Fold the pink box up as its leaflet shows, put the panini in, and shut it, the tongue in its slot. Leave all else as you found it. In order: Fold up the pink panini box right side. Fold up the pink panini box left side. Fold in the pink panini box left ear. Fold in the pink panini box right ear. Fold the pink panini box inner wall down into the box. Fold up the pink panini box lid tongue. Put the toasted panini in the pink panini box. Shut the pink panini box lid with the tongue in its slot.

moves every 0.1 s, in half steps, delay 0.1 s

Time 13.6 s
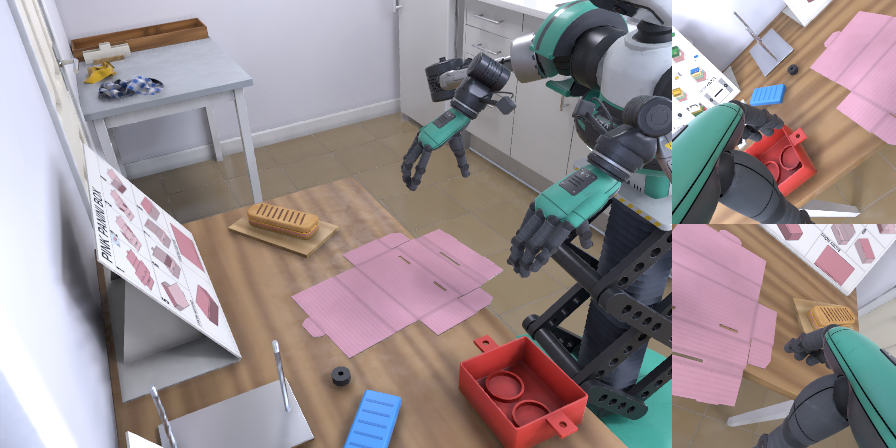C533 R541640504500600500404500472096t515488623i521606624m504606625r487607622l472604602e559621591 L568626418500600500596500528096t515512623i521394624m504394625r487393622l472396602e638642397

hold
R500494500 L501494502
R500482500e508500493 L501482502e507478496
R501466502e516494491 L501466502e514458495
R503452500498500501500e521480490 L503452500500500503500e519442497
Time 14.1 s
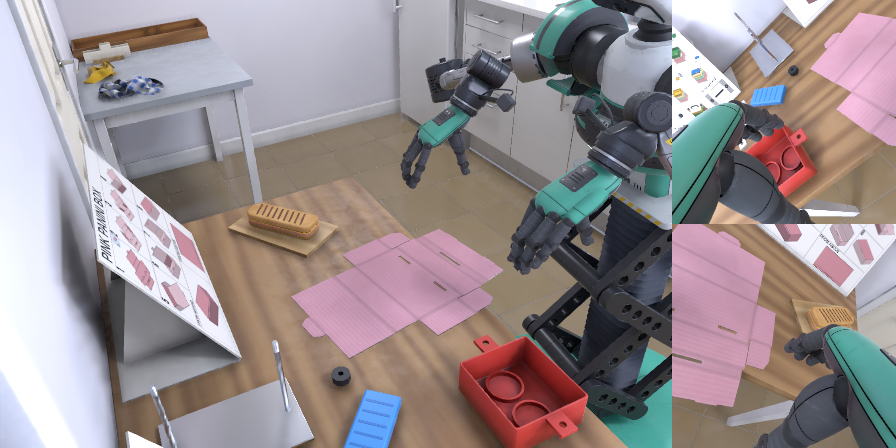C533 R540636503500600500404500472096t515488623i521606624m504606625r487607622l472604602e560621590 L568622418500600500596500528096t515512623i521394624m504394625r487393622l472396602e639637396

R504446502e516474488 L504444499e510440496
R503446500e514470488 L502446499e506442498
R500454500e513468491 L498454501e507446499
R499460498e513468494 L498460501e511450501
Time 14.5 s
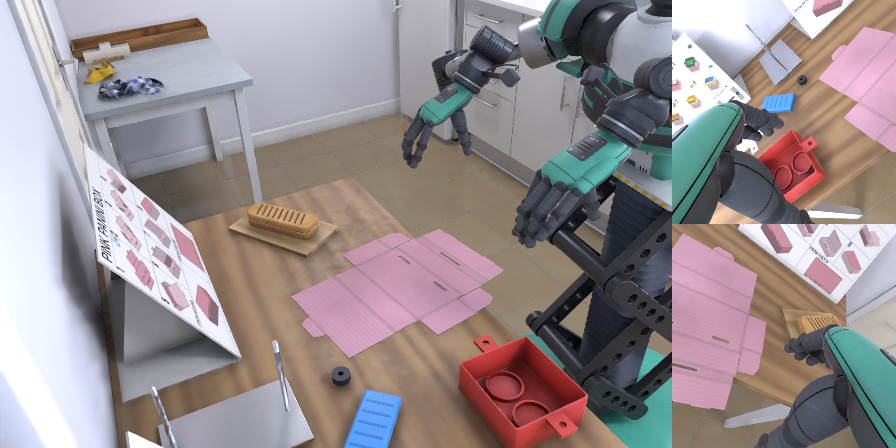C533 R541625504500600499404500472096t515488623i521606624m504606625r487607622l472604602e563615588 L568610418499600500596501528096t515512623i521394624m504394625r487393622l472396602e641626395

R500460500e514468495 L500460500e510450499
R500458500e512468495 L502460499e508452501
R500460500e512470495 L500460500e508454501
R500462500e513470494 L500460500500500500500e508452501
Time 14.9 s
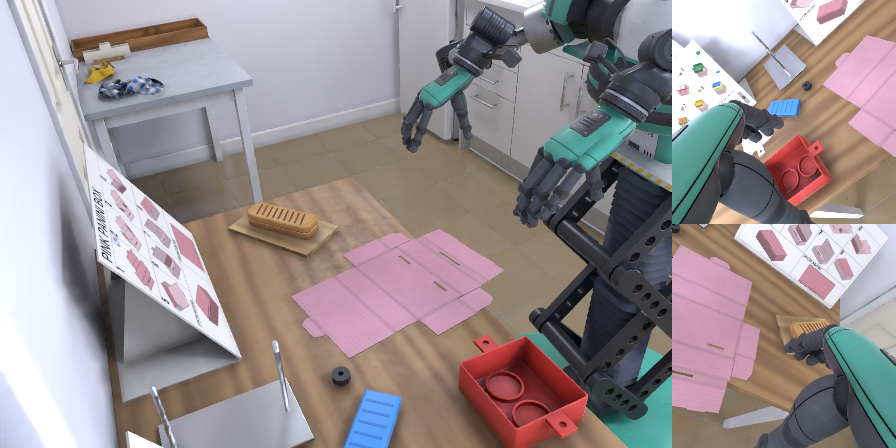C533 R541617503500600499404499472096t515488623i521606624m504606625r487607622l472604602e566608587 L568603418499600500596501528096t515512623i521394624m504394625r487393622l472396602e643616395

R498460501e513470494 L499460498e508450501
R498462501e515472492 L500462500e508452501
R500468500e516476491 L498466501e511454501
R500478500e518484493 L498476501500500500500e516460500
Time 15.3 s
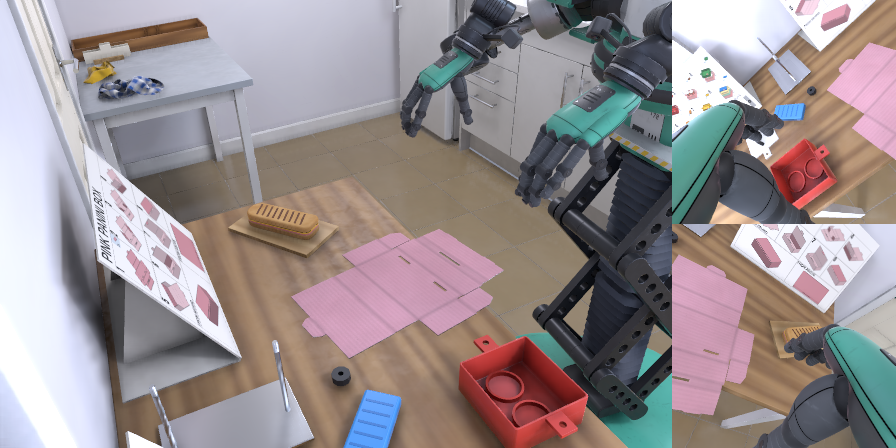C533 R541610504500600499404500472096t515488623i521606624m504606625r487607622l472604602e569603586 L568595418499600500596501528096t515512623i521394624m504394625r487393622l472396602e645606395

R500490500502500499500e515498492 Le513476499
R500500500
hold
hold
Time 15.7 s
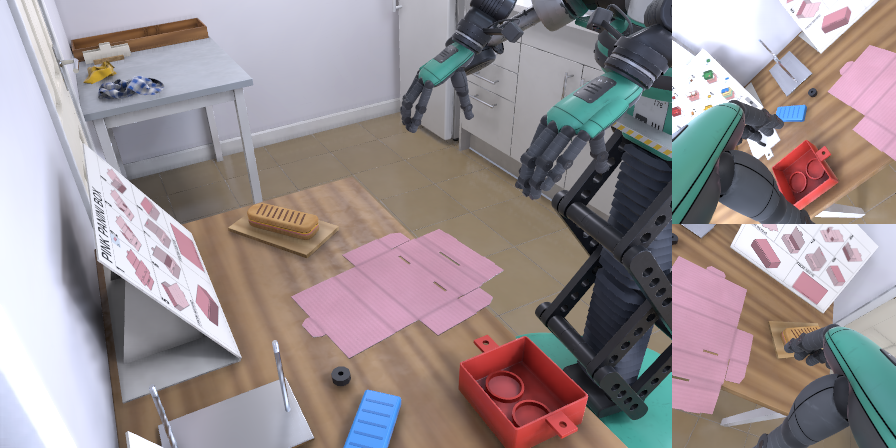C533 R541609504500600500404500472096t515488623i521606624m504606625r487607622l472604602e571603585 L568594418500600500596500528096t515512623i521394624m504394625r487393622l472396602e647603395

L500498500
B501499501
B505496507
L500498500 B513489518
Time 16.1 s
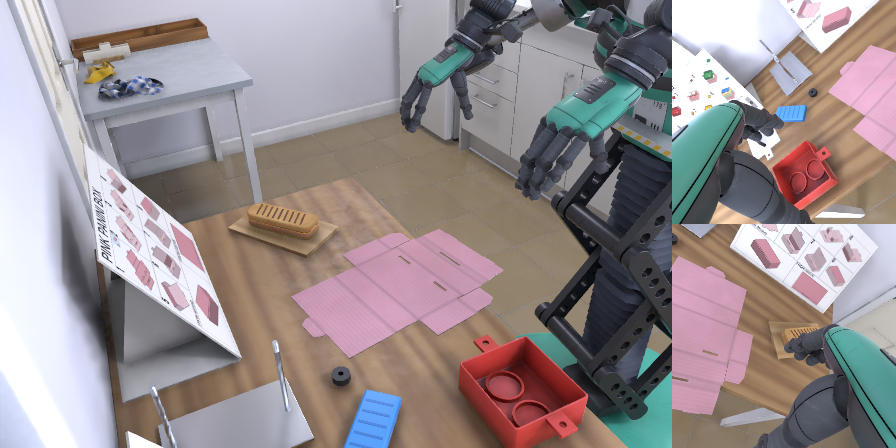C533 R541608503500600500404500471096t515488623i521606624m504606625r487607622l472604602e569603584 L568594418499600500596501529096t515512623i521394624m504394625r487393622l472396602e647603396

B523482531
B531477541
L487500503500500497500 B537473548
B540471552
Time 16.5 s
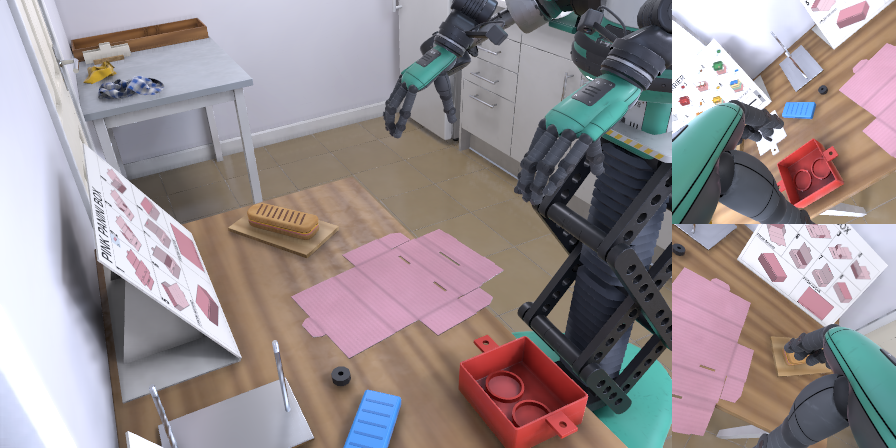C533 R525609496500600500409500460096t515488623i521606624m504606625r487607622l472604602e548603580 L564594414500600500591500541096t515512623i521394624m504394625r487393622l472396602e645603401

B540470553
B537473549
B531476542
B524482533
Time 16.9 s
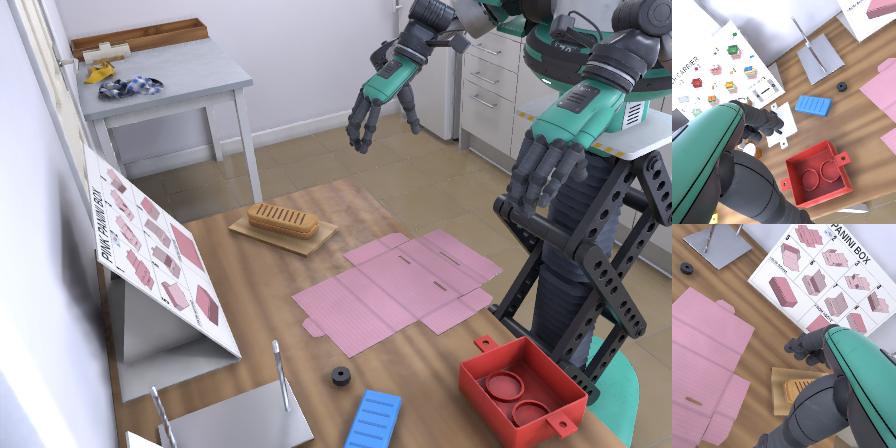C533 R511609485501600500415501448096t515488623i521606624m504606625r487607622l472604602e522603572 L560594410500600500585500552096t515512623i521394624m504394625r487393622l472396602e642603407

B515488521
L508498501
hold
hold
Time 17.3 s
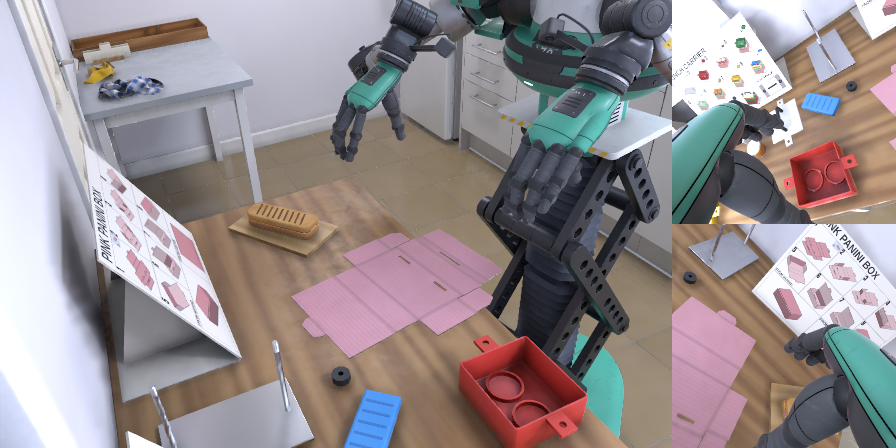C533 R509609483500600500416501446096t515488623i521606624m504606625r487607622l472604602e515603569 L559594409500600500584500554096t515512623i521394624m504394625r487393622l472396602e642603409

hold
hold
hold
hold
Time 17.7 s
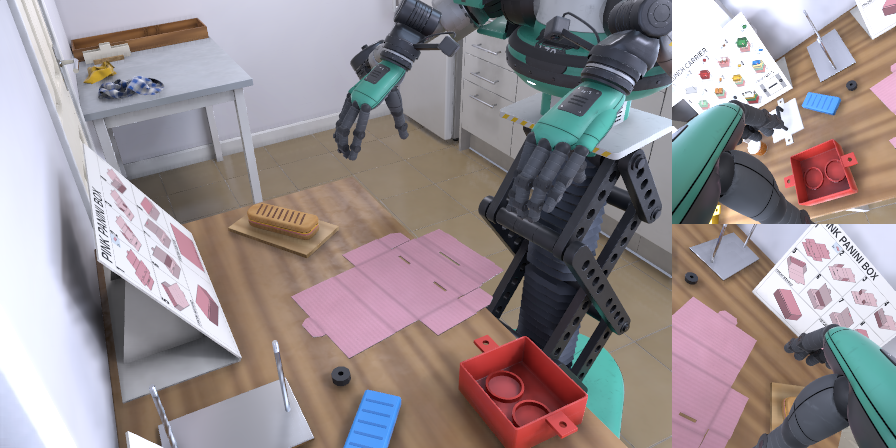C533 R509609483500600500416500446096t515488623i521606624m504606625r487607622l472604602e515603569 L559594409500600500584500554096t515512623i521394624m504394625r487393622l472396602e642603409

hold
hold
hold
hold
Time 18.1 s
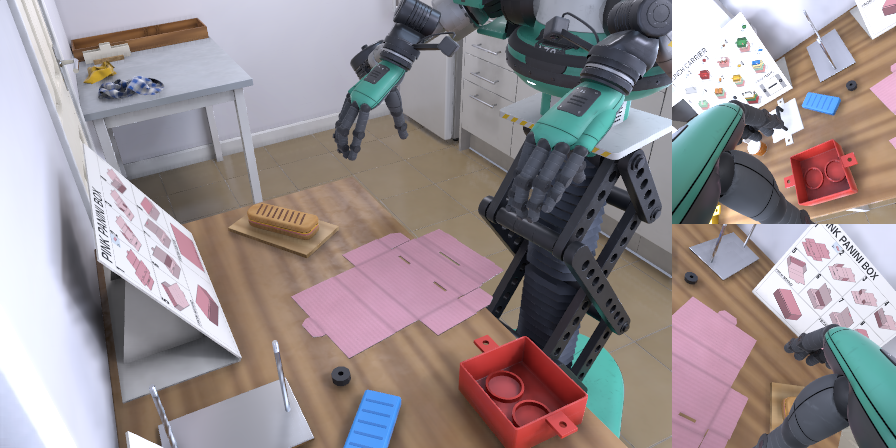C533 R510609483500600500416500446096t515488623i521606624m504606625r487607622l472604602e515603569 L560594409500600500584500554096t515512623i521394624m504394625r487393622l472396602e642603409

Lm500503500
Li498500500m500520498r500513502l500503502
Li496500500m500547483r500540494l502524507
Li495500500m502555459r502561468l506556494
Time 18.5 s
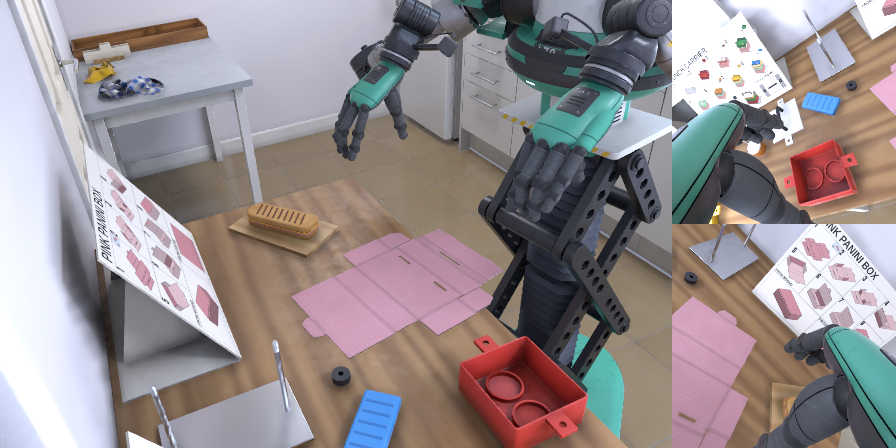C533 R510609483500600500416500446096t515488623i521606624m504606625r487607622l472604602e515603569 L560594409500600500584500554085t515512623i518395624m504430616r487423620l473412608e642603409

Lm502539454r503551450l507561465
Li498500500m502515468r502524457l504537454
Lr501505478l501509465
Lm500500496l500500488
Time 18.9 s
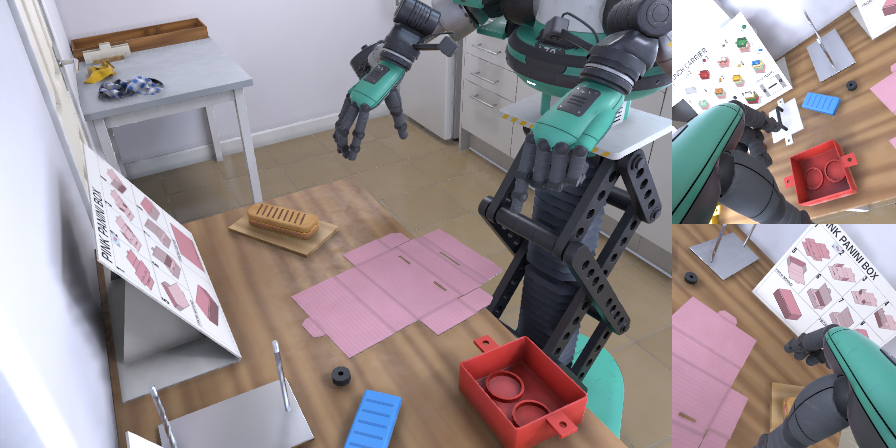C533 R509609483500600500416500446096t515488623i521606624m504606625r487607622l472604602e515603569 L560594409500600500584500554072t515512623i515395624m506456575r490460571l478462563e642603409

Lr500500495l501499495
Rm500497500 Lr500499496
Ri498500500m500480498r500487501l500497502
Ri496500500m501453483r500460494l502476507
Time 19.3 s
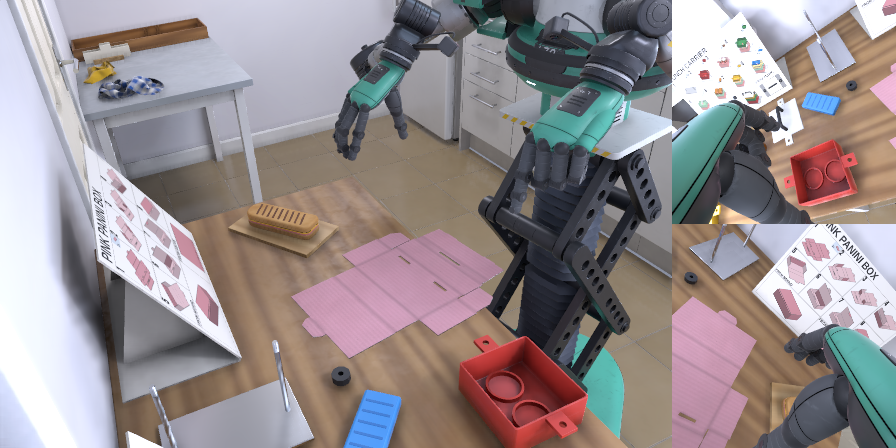C533 R510609483500600500416500446096t515488623i521606624m504600625r487604622l472604603e515603569 L560594409500600500584500554072t515512623i515394624m506456574r490460567l479461560e642603409

Ri495500500m502445459r502439468l506444494
Rm502461454r503450451l507439465
Ri498500500m501485468r502476453l504463454
Rr501496474l501491465
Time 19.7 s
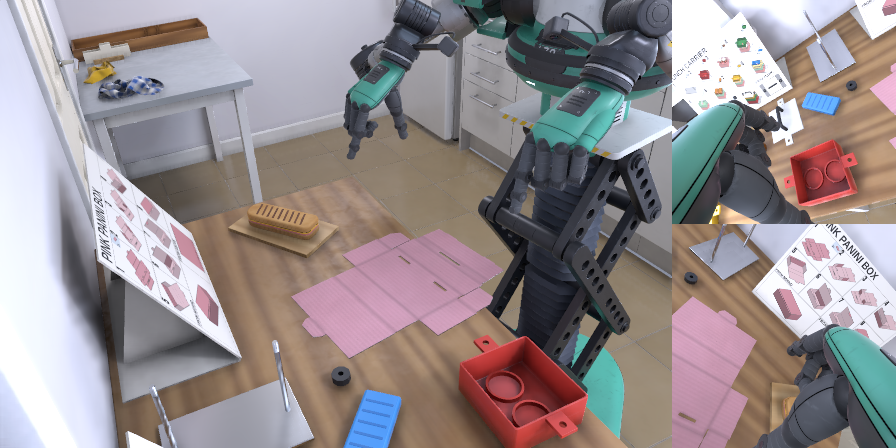C533 R510609483500600500416500446071t515488623i516605624m506544577r490540571l478537568e515603569 L560594409500600500584500554072t515512623i515394624m506456574r490460567l479461560e642603409

Rm500500496r500500491l500500488
R500500500t500501500i500499500r500500498l501501495 Lt500499500i500501500
R503506500500488500500t500505501i500496501 L497508503500512497500e514490495
R504516499500474500500t500505501i500495501 L492518507502528496500t500484504i500516504m500500498r500500498l500500499e532476488
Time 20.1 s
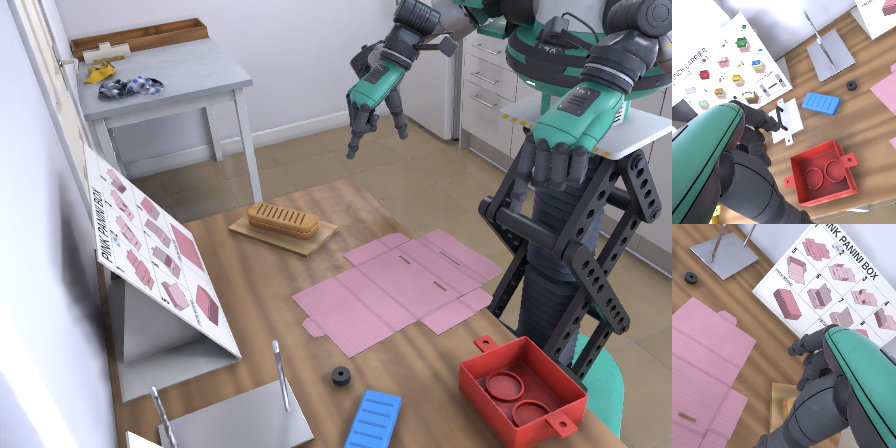C533 R510609483500600500417500444069t515490623i516603624m506544574r490540566l479539560e515603570 L560595409501600500585499552070t515511623i515396624m506456574r490460567l479461560e642602409

R504528502498464501500t500508501i500491501 L486532517500536494500t500493501i500508501m500501500r500500499l500500499e532480491
R501538504497460500500t500508501i500491501 L482544529500540494500t500490502i500510502m500501500
R496546511497460500500t500510500i500489496 L478552538502540496500t500505499i500495499m500500501l500500501
R492556515499460498500t500510495i500494498 L473560545503540495500t500500499i500501499
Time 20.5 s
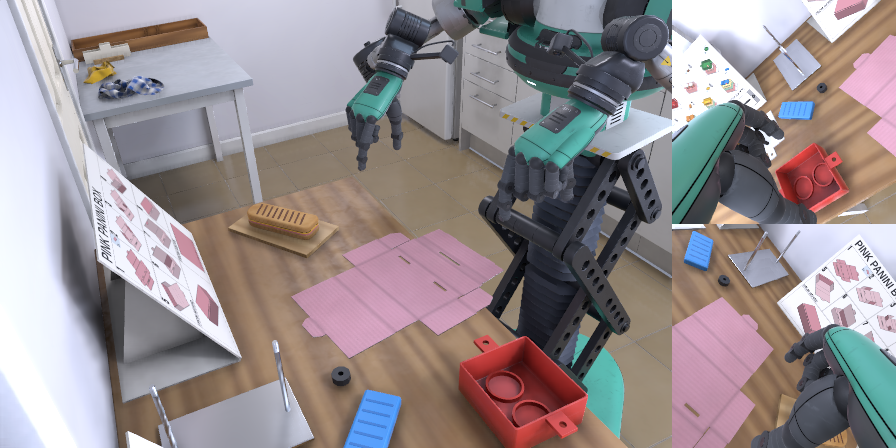C533 R510616484500600499435499424053t515500625i516591625m506544574r490540566l479539560e518603580 L556603414505600500596495527056t515502626i515406626m506457574r490460566l479461559e646601409

R490564516499460498500t500511489i500494493 L470566548502540493500t500495498i500506496
R489570518497460500500i499494491 L470570548500540494500t500491497i500509494
R487570519497460500500t500507488i500490486 L470574548502540496500t500491493i500507491
R487570519498460501500t500506491i501490489 L470578550502540496500t500494493i500505491
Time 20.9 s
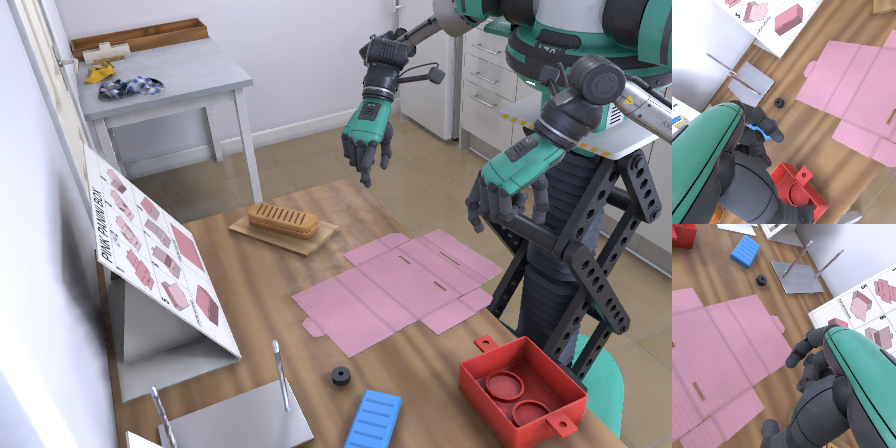C533 R508630487500600499460499408035t516512613i515581614m506544574r490540566l479539560e522603592 L550617424510600499600490499044t515494622i516414620m506456574r490460566l479461560e643606411

R486564520498460501500t501510493i502490494 L469580553500540494500t500492487i499504493
R484560522497460500500t501506498i500501500 L469582553500540494500i500504493
R484556522499460498500t501508498i501494498m500500498r500500498l500500498 L469578553503540495500t500495491i500505493
R486556517499460498500t500501500i500496500m500499500r500501500l500500499 L471574552503540495500t500495495i501505495
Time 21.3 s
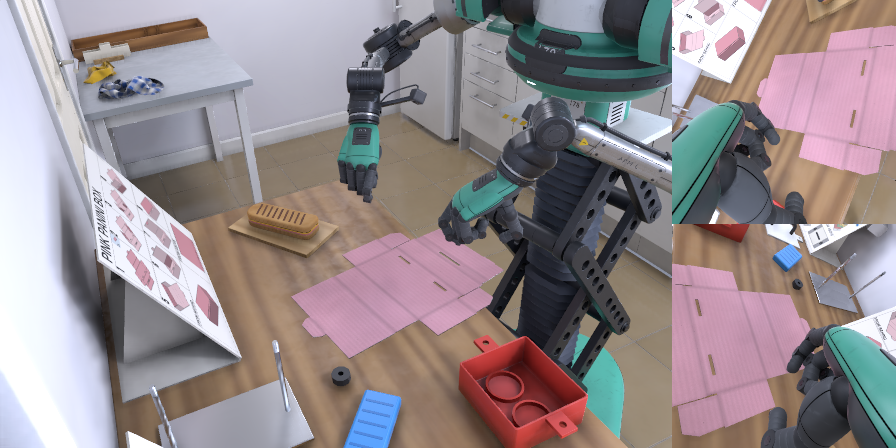C533 R504644492501600498491498400021t517522606i517572607m506544573r490540565l479539559e524601598 L544636436514599496593486467032t516485608i516422609m506456574r490460566l479461560e638611415

R491556511498460501500t501505500i501494500 L475570551502540496500i501504498
R494558505498460501500t500503501i500496501m500500501r500500501l500500501 L478572548500540494500t501494498i501505498m500500498r500500499l500500498
R498558504498460501500t500503500i500496500 L482576540500540494500t500499500i500501500m500500499l501500500
R500560503497460500500t500502500 L482580531502540496500m500500501r500500501
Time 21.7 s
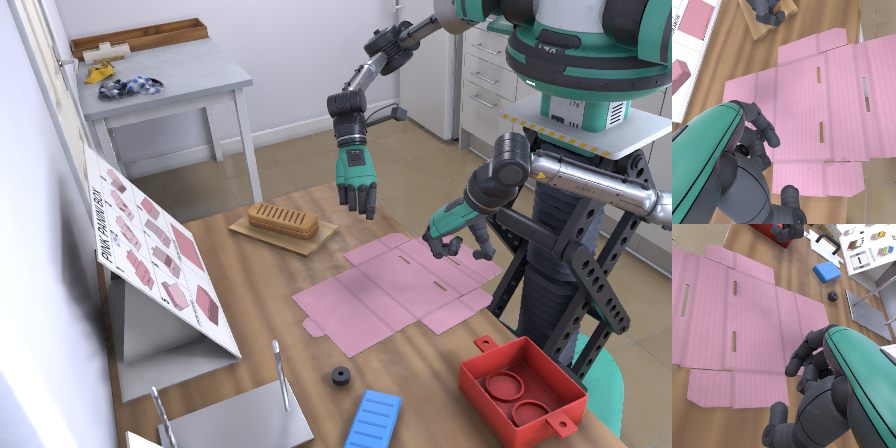C533 R503656493501600497519497402014t517526607i517567608m506543574r490540566l478539560e524603596 L539651444517598492579482442025t516481606i516426607m506456573r490460565l479461559e630615419

R504556502498460501500t500502500 L486578517502538496500m500500501r500500501l500500501
R507548502500460500500t500503498i501494498m500500499r500500499l501500499 L490572506500538494500
R507536502500460500500t500499500i500499500m501500500r500500499l501500500 L490558498500540494500
R506528500500460500500t501500500i500501500m500500501r500501500 L490544495502540496500
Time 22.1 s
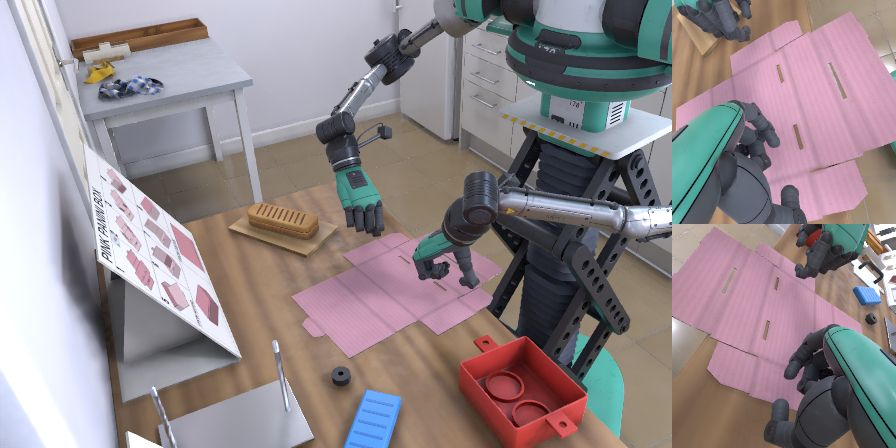C533 R504665493502600497543497410010t517528606i518563607m506543573r490540566l479539559e524607590 L537664446519598489562479424026t516482607i516425608m506456574r490460566l478461560e623617422

R506518500498470501500m500500501r500500501 L493524495502528496500
Rt500501500 L499510498
R501500502500498500500 L500500500500502500500
hold
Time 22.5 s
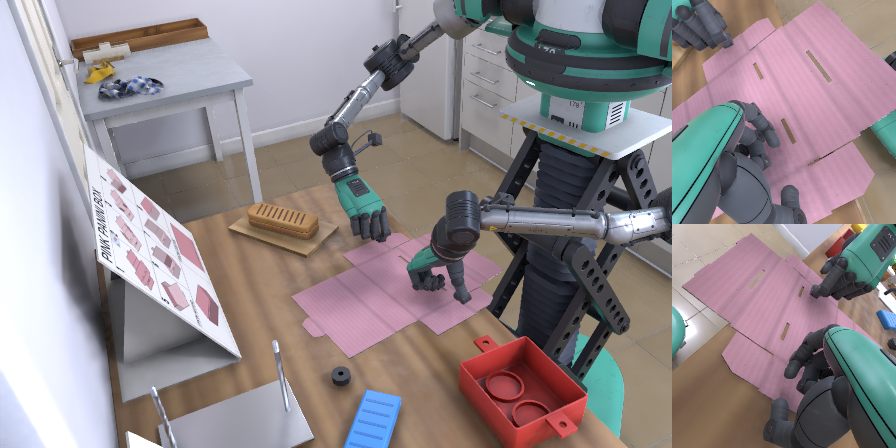C533 R505667493502600497554496416011t517528606i518566608m506543574r490540567l479539560e524608588 L536667445519597487551479417026t516482607i516425608m506456574r490460566l478461560e620616423

R500498500
Re510512496
Re525534489
Re538548483
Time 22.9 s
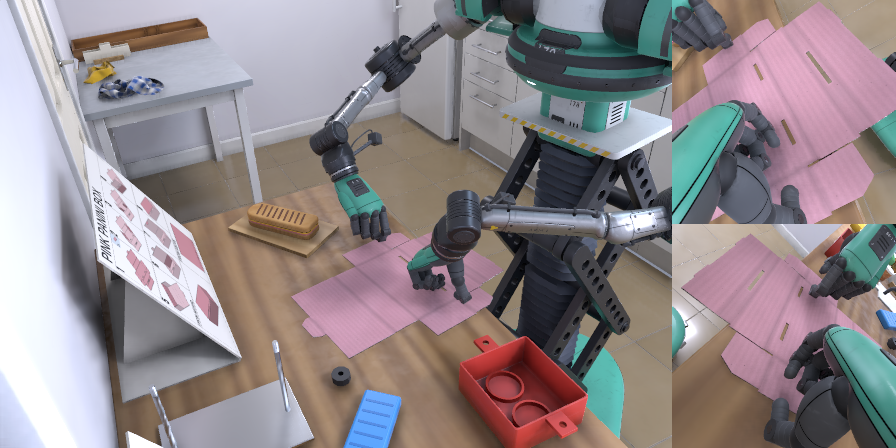C533 R505667493502600497554496416011t517528606i518566608m506543574r490540567l479539560e526611587 L536667445519597487552479417026t516482607i516425608m506456574r490460566l478461560e620616423

Re544552477
Re547550472
Re548550466
Re550548459
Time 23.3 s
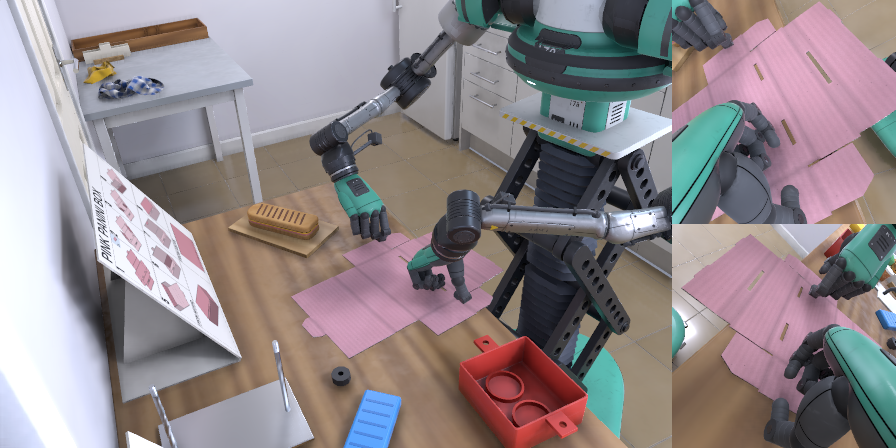C533 R505667493502600497554496416011t517528606i518566608m506543574r490540567l479539560e535621581 L536667445519597487552479417026t516482607i516425608m506456574r490460566l478461560e620616423

Re550544454
Re549538449
Re535526461
hold
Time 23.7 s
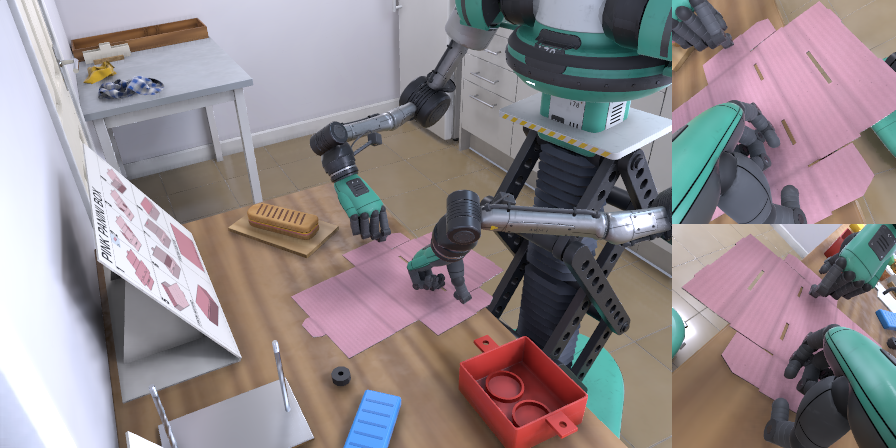C533 R505667493502600497554496416011t517528606i518566608m506543574r490540567l479539560e545629573 L536667445519597487552479417026t516482607i516425608m506456574r490460566l478461560e620617423

hold
hold
R499510498 L500510500
R500522497 L500522500
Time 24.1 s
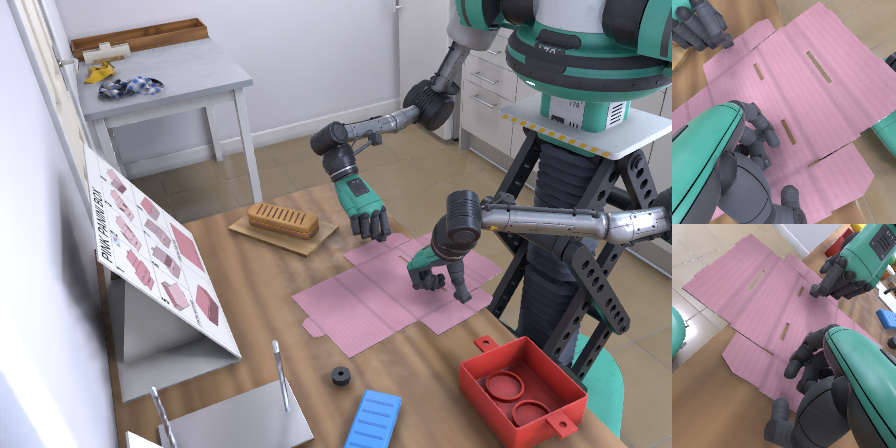C533 R505668493502600497554496416011t517528606i518566608m506543574r490540567l479539560e545629572 L536668445519597487552479417026t516482607i516425608m506456574r490460566l478461560e620617423

R500522497 L500524500
R500516497 L500516500
R500512497 L502510499
R502510496 L503510497
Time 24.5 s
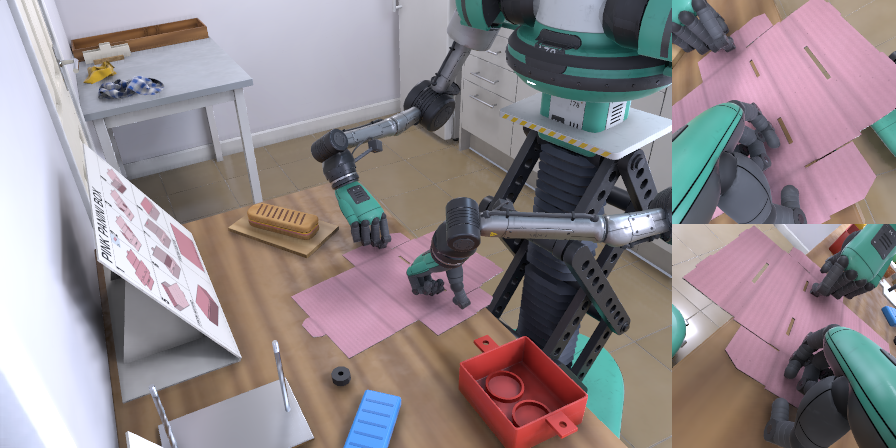C533 R505672493502600497554496416011t517528606i518566608m506543574r490540567l479539560e545629571 L536671446518598488552480417025t516482607i517426606m506456574r490460566l478461560e620617424

R505506490 Li499498502
R508504488 Li499497503
R509502486497500497500
R509500486493500495500i499502502 Li499496503
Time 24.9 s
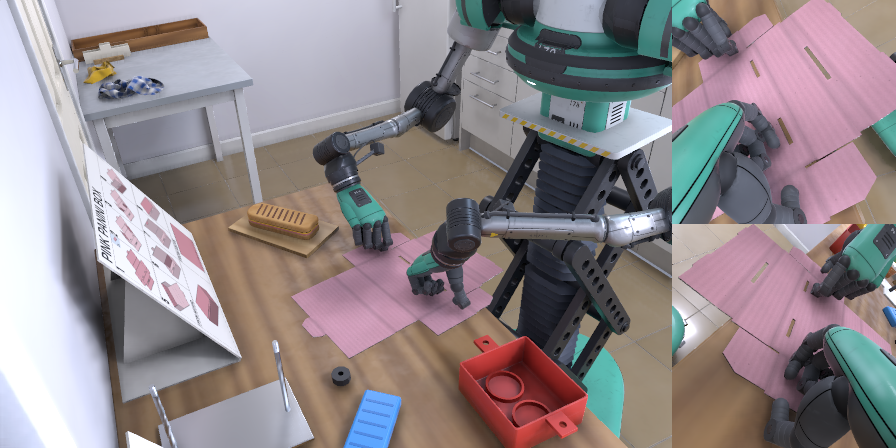C533 R506672491503600496554495416012t517527607i518565607m506543574r490540567l479539560e546630571 L536671446518598488552480417025t516482607i517427606m506456574r490460566l478461560e620617424

R508496488488500492500 Li499496503
R506490492486498491500 Li499494504
R505486493485498489500t500503499
R505480493486500491500t500503498i500499499 Li498492504
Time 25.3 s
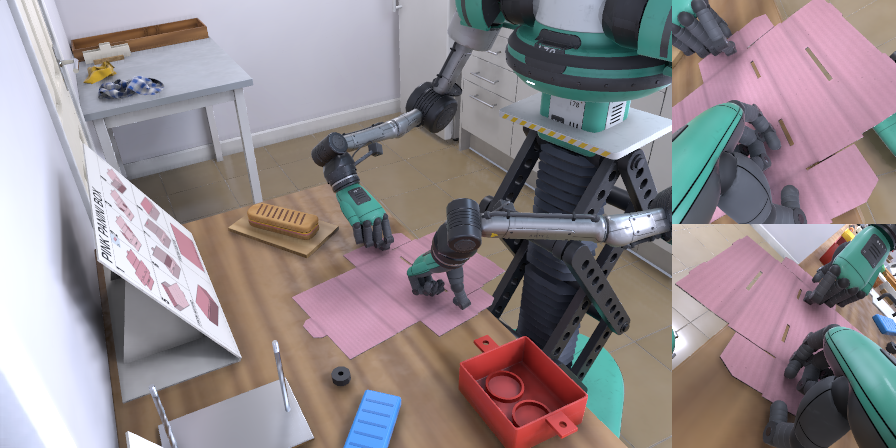C533 R507670490509599487553484417015t517525608i517566608m506543574r490540567l479539560e547630571 L536671445518598488552480417024t516482607i517428606m506456574r490460566l478461560e620617424

R506476492489500494500t500504497 Li498491504
R508474488t500505497 Li498490504
R510474484500500500500t501506497
R513474478504500502500 Li498489504
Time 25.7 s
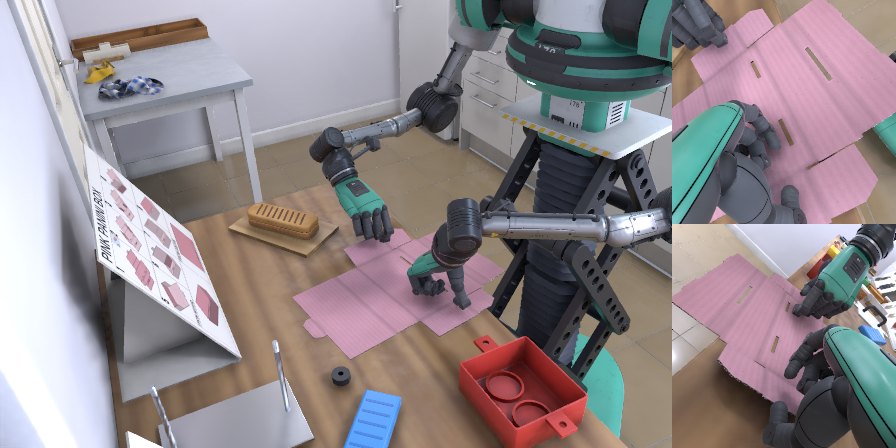C533 R508665489510598484553481417013t517526606i517566608m506543574r490540567l479539560e547630571 L536670445518598488552480417025t516482607i517428607m506456574r490460566l478461560e620617424

R516476476508500503500 Li498488504
R518482471511500506500t500506498
R519496470512500508500 Li498488504
R519506470512498508500 Li498488504
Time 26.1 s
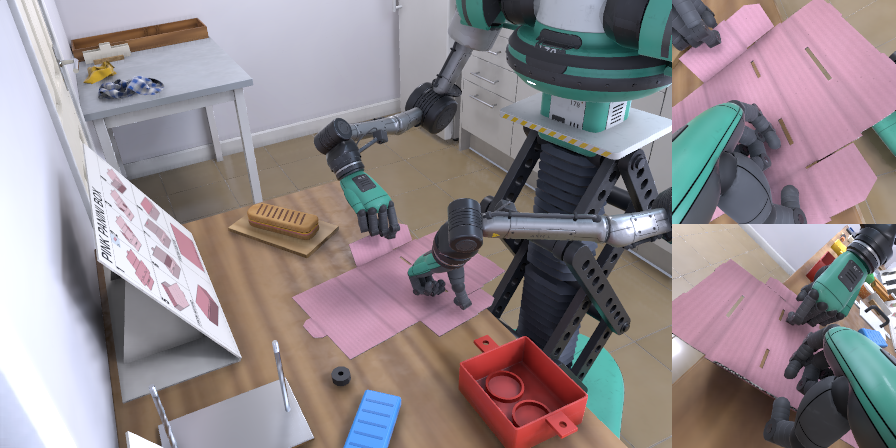C533 R510661484505599490553489416008t517531603i517566608m506543574r490540567l479539560e546630568 L536670445518598488552481417025t516482607i517426607m506456574r490460566l478461560e620617424

R519510467508498503500 Li498488503
R521512466t501499503 Li498487503
R521516469t501496504
R518518471t501494506
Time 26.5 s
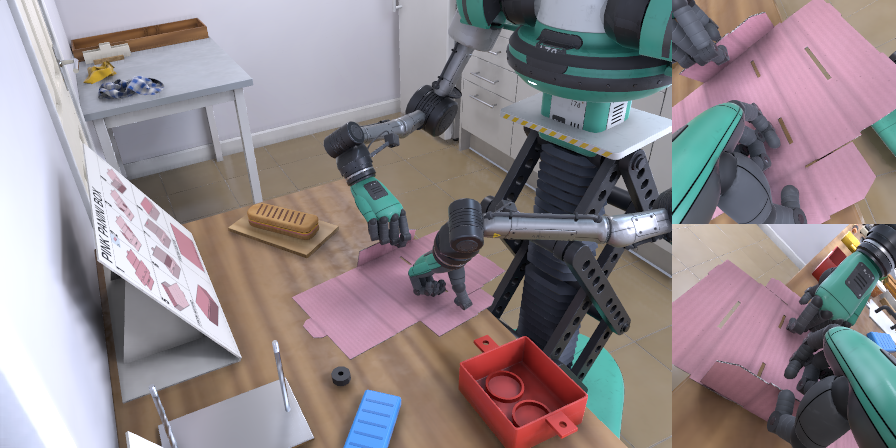C533 R515663478504600494554493416007t518533603i517566608m506543574r490540567l479539560e546630564 L536670445518598488552481417026t516482607i517425607m506456574r490460566l478461560e620617424

R516520473t500495505
R515522474t500496504 Li497487503
R511526479e515506484
R510532484t499498502
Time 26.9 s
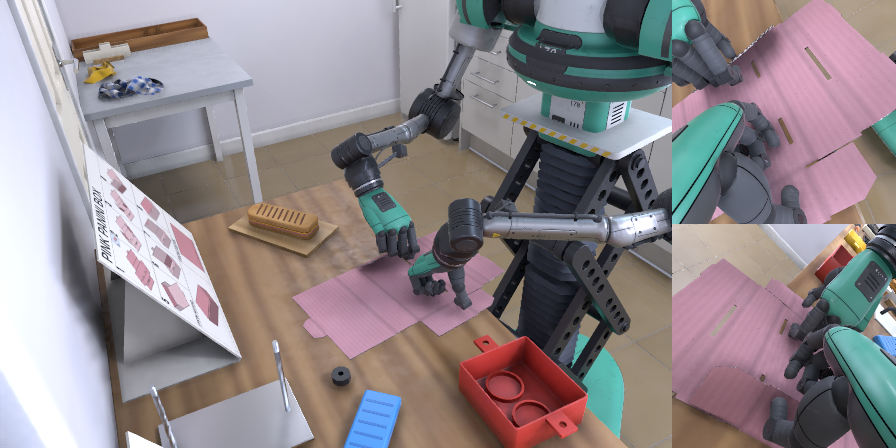C533 R517665474503600494554493416012t519527607i517566608m506543574r490540567l479539560e547631561 L536670445517598488552481417027t516482607i516423607m506456574r490460566l478461560e620617424

R511534485t498499502
R509530486 Li498490503
R506514492t498500503 Li498491503
R500496500t497495505i499504500 Li498492503
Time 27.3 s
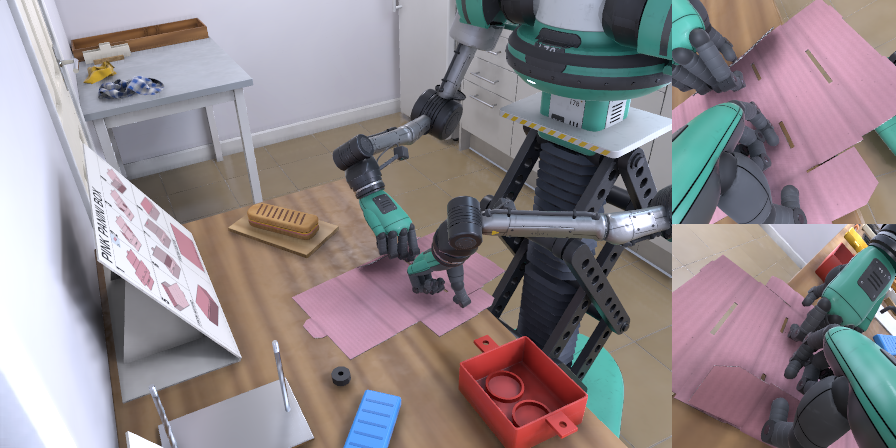C533 R517666474503600494554493416013t518527605i517566608m506543574r490540567l479539560e548631561 L536670446517598488552481417028t516482606i516422607m506456574r490460566l478461560e620617424

R492486512504500499500
R481480524507500502500t498495503 Li498493504
R475484535507500505500t498491503i499507500 Li498495504
R473496536510500505500t498491502 Li498496504
